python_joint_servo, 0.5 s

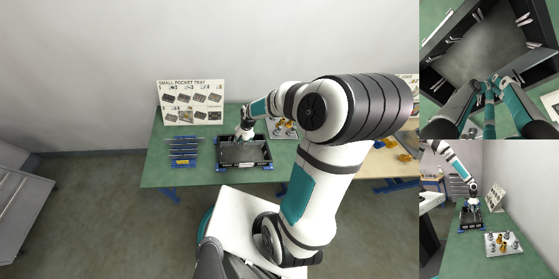R joints -25 23 119 -2 38 4, 471 189 95, 0 -3 -100, 92 39 -1, 2, tips 0 -2 145, 10 -3 148, 6 11 146, -6 10 146, -10 -3 146. Torso joints 717. Base. Camera 7 212 799, 50 19 -85, 35 -94 0
arm.servo_j([-0.442, 0.406, 2.079, -0.038, 0.666, 0.067])
arm.gripper.move(0.002)
arm.move_thumb(0.000, -0.002, 0.145)
arm.move_index(0.010, -0.003, 0.148)
arm.move_middle(0.006, 0.011, 0.146)
arm.move_ring(-0.006, 0.010, 0.146)
arm.move_little(-0.010, -0.003, 0.146)
torso.move(0.717)
base.move(0.000, 0.000, 0.000)

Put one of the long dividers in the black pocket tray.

arm.servo_j([-0.442, 0.485, 2.081, -0.044, 0.583, 0.072])
arm.gripper.move(0.016)
arm.move_thumb(0.000, 0.017, 0.131)
arm.move_index(-0.021, 0.007, 0.122)
arm.move_middle(-0.007, -0.013, 0.127)
arm.move_ring(0.007, -0.014, 0.126)
arm.move_little(0.019, 0.006, 0.124)
